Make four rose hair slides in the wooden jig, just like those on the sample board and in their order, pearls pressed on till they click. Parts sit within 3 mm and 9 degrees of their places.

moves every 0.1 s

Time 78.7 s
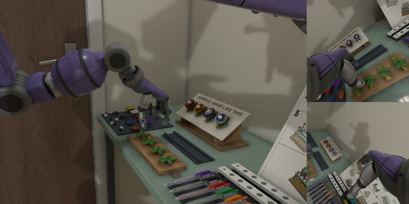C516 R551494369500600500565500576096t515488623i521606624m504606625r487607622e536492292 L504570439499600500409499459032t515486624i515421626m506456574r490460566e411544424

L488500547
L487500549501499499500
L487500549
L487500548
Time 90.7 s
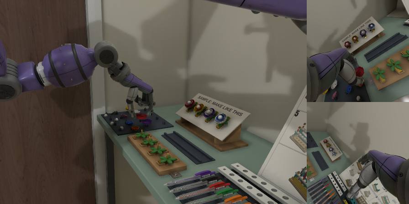C516 R551494369500600500565500576096t515488623i521606624m504606625r487607622e536492292 L494570456500600501410500457021t515478624i515428626m507456572r490460564e400539431

L503502466
L502503474
L501504485
L501506494
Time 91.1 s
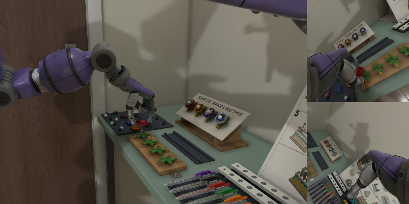C516 R551494369500600500565500576096t515488623i521606624m504606625r487607622e536492292 L495571445500600501410500457021t515478624i515428626m507456572r490460564e400542427

L500504499
hold
L500500500
hold
hold
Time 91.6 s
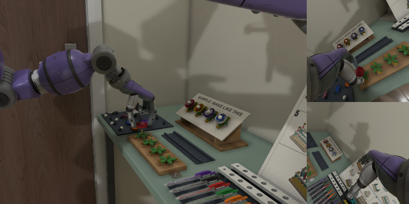C516 R551494369500600500565500576096t515488623i521606624m504606625r487607622e536492292 L495573444500600500409500458021t515478624i515428626m507456572r490460564e400542426

L500501500501501500500
L500503500
L500505500500501499500
L500506500
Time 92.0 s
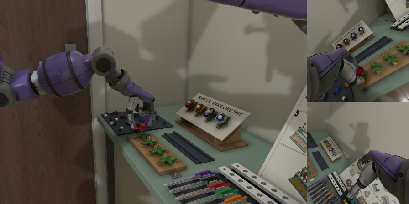C516 R551494369500600500565500576096t515488623i521606624m504606625r487607622e536492292 L495574444501600501409501459021t515478624i515428626m507456572r490460564e400542426

L499506500500501499500
L500507500
L500507501
L500506500
